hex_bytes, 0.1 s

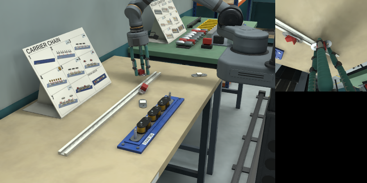R 24 568 1611, 13 99 -6, -79 15 59, 49. Base. Camera 1471, 0 39 92, 100 0 0

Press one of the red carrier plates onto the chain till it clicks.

8B271D7CB7E38108A0B08800800800
